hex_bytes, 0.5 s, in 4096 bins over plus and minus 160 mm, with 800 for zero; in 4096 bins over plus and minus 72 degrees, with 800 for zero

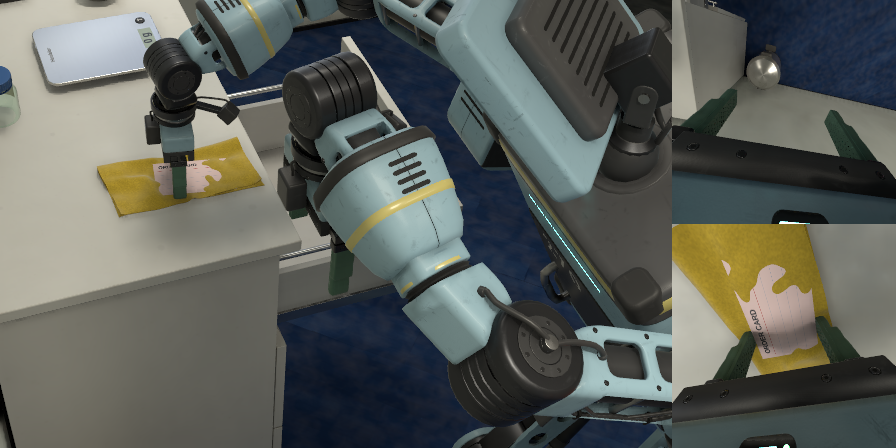R -177 1229 1320, -1 100 0, 21 0 -98, 75. L 37 885 846, 0 100 0, 37 0 -93, 110. Camera 2064, 5 71 70, 100 -6 0

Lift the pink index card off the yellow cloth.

70782467D7FD759802597800801800800800800000
